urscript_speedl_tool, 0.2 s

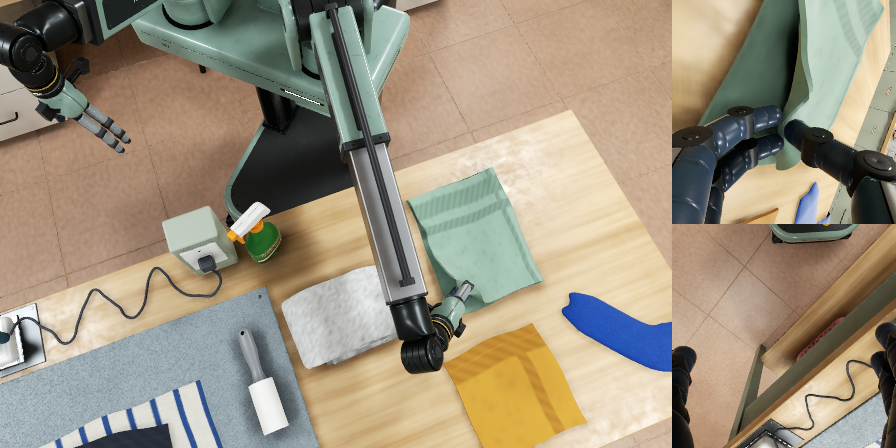R -509 872 516, 0 100 0, 91 0 -41, 126, tips 0 -75 146, 12 74 147, -12 74 147. L 246 1083 231, 47 64 60, 40 -76 50, 0, tips 0 9 143, 12 -9 145, -12 -7 144. Camera 2008, -2 94 34, 100 2 0

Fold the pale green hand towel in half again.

speedl(in_tool([0.000, 0.000, 0.000, 0.00, 0.00, 0.00]), a=5) # right
rq_move(0) # right
set_thumb([0.000, 0.000, 0.000]) # right
set_index([0.000, 0.000, 0.000]) # right
set_middle([0.000, 0.000, 0.000]) # right
speedl(in_tool([0.000, 0.000, 0.000, 0.00, 0.00, 0.00]), a=5) # left
rq_move(255) # left
set_thumb([0.000, 0.123, 0.062]) # left
set_index([0.000, -0.104, 0.043]) # left
set_middle([0.000, -0.105, 0.044]) # left
